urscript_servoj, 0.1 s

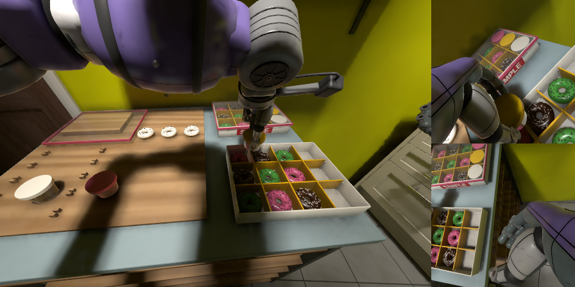R joints 133 84 -65 75 -63 111 -148, 411 -440 181, -41 68 -61, 81 -3 -59, 39, tips 15 20 124, 21 74 125, 4 74 125, -12 75 122. L joints 152 8 -96 102 75 -74 81, 508 -125 100, 0 -1 -100, -95 30 0, 54, tips 16 -12 125, 24 -81 126, 7 -81 125, -10 -42 57. Torso joints 231. Base. Camera 222 -6 320, 76 -5 -65, -7 -100 0
servoj([2.3297, 1.4690, -1.1361, 1.3026, -1.0932, 1.9455, -2.5869]) # right
rq_move(151) # right
set_thumb([0.015, 0.020, 0.124]) # right
set_index([0.021, 0.074, 0.125]) # right
set_middle([0.004, 0.074, 0.125]) # right
set_ring([-0.012, 0.075, 0.122]) # right
servoj([2.6449, 0.1456, -1.6827, 1.7781, 1.3173, -1.2903, 1.4146]) # left
rq_move(112) # left
set_thumb([0.016, -0.012, 0.125]) # left
set_index([0.024, -0.081, 0.126]) # left
set_middle([0.007, -0.081, 0.125]) # left
set_ring([-0.010, -0.042, 0.057]) # left
set_torso([0.231])
set_base([0.000, 0.000, 0.0000])

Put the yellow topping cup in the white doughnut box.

set_thumb([0.015, 0.020, 0.125]) # right
servoj([2.6405, 0.0632, -1.6672, 1.7343, 1.3159, -1.3082, 1.4425]) # left
rq_move(151) # left
set_thumb([0.016, -0.019, 0.124]) # left
set_index([0.023, -0.078, 0.125]) # left
set_middle([0.007, -0.076, 0.124]) # left
set_ring([-0.010, -0.043, 0.057]) # left
set_base([0.000, 0.000, -0.0001])
